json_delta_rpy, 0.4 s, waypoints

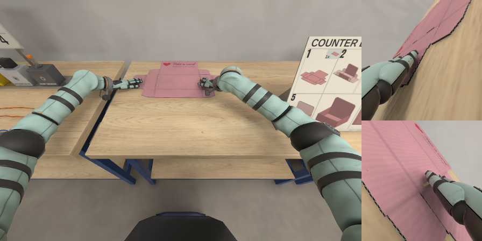R 716 -136 834, 13 3 -99, 96 24 13, 29, tips 46 87 63, 22 124 77, 4 134 79. L 729 267 825, 20 -18 -96, -71 65 -27, 27, tips 46 -87 63, 21 -123 79, 1 -131 82. Base. Head 0 37. Camera 219 0 1251, 61 0 -79, 0 -100 0

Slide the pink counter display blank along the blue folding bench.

{"right": {"position": {"x": -8.2, "y": -0.8, "z": 0.1}, "rotation": {"roll": -0.5, "pitch": 1.2, "yaw": 0.0}, "grip": 0.26, "thumb": {"thumb_x": 0.3, "thumb_y": 0.2, "thumb_z": 0.3}, "index": {"index_x": 0.1, "index_y": -5.1, "index_z": 6.0}, "middle": {"middle_x": 0.5, "middle_y": -11.1, "middle_z": 13.3}}, "left": {"position": {"x": -8.1, "y": 1.0, "z": 1.1}, "rotation": {"roll": 0.8, "pitch": 0.6, "yaw": 0.0}, "grip": 0.25, "thumb": {"thumb_x": -0.6, "thumb_y": -0.4, "thumb_z": 0.1}, "index": {"index_x": 1.3, "index_y": 2.5, "index_z": 2.7}, "middle": {"middle_x": 2.1, "middle_y": 12.2, "middle_z": 13.1}}, "base": {"forward": -57.6, "left": -1.8, "turn_left": -0.1}}
